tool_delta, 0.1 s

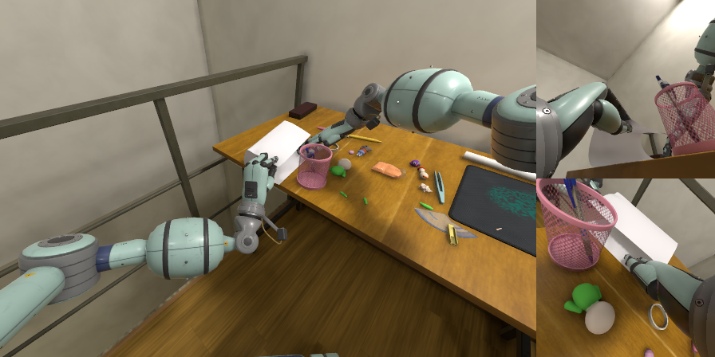R 198 384 573, 10 99 -3, -92 11 39, 29, tips 55 104 74, 27 143 97, 4 153 101, -17 145 98. L 17 323 478, 41 6 91, 21 96 -16, 0, tips 12 -38 126, 17 -51 125, 6 -44 70, -10 -40 63. Camera 1124, 0 63 78, 100 0 0

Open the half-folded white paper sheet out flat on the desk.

R500498506504501500485t501500500i500500500m500490510r500499501 L500504501500500500500t503494499i500504499m500500501r500500500
